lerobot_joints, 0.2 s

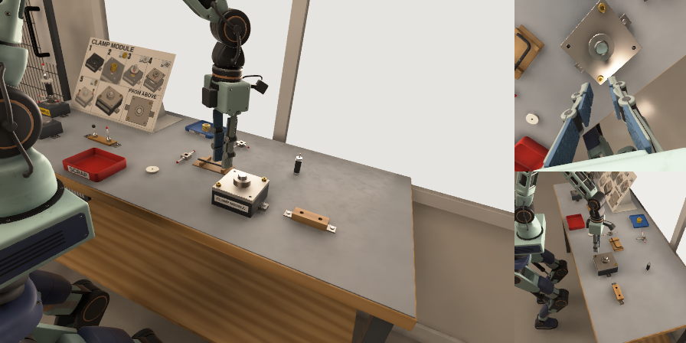R joints -7 15 -35 118 11 50 165, 396 -163 137, 0 0 -100, -33 -94 0, 28. Torso joints 303. Base. Camera -116 -554 468, 76 43 -49, 54 -83 11
{"j1.pos": -7.2, "j2.pos": 15.5, "j3.pos": -35.1, "j4.pos": 118.0, "j5.pos": 11.3, "j6.pos": 49.9, "j7.pos": 164.9, "grip.pos": 20, "t1.pos": 303.2, "forward.pos": 0.0, "left.pos": 0.0, "turn_left.pos": 0.0}

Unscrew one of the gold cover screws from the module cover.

{"j1.pos": -7.2, "j2.pos": 15.3, "j3.pos": -35.0, "j4.pos": 119.6, "j5.pos": 11.4, "j6.pos": 48.4, "j7.pos": 164.5, "grip.pos": 20, "t1.pos": 303.1, "forward.pos": -0.1, "left.pos": 0.2, "turn_left.pos": 0.0}
